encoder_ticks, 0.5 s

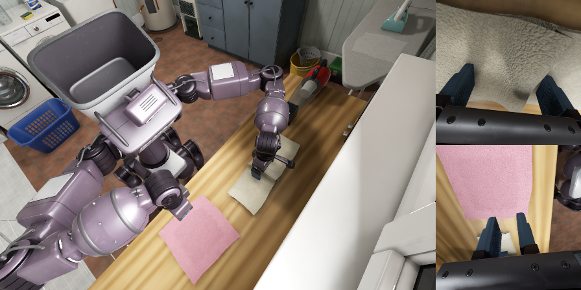R joints 142 80 -81 122 -66 93 -15, 603 -167 176, -1 -1 -100, -100 3 1, 26. L joints 109 72 -65 112 91 -91 67, 686 185 20, 0 -1 -100, 3 -100 1, 94. Torso joints 78. Camera 879 -204 820, -43 37 -82, 76 64 -11
3668,2954,1131,3433,1300,3109,1879,26,3290,2873,1306,3326,3088,1017,2814,94,78

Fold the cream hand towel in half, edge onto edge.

3671,2954,1132,3432,1301,3111,1879,26,3291,2869,1304,3321,3089,1013,2811,82,77
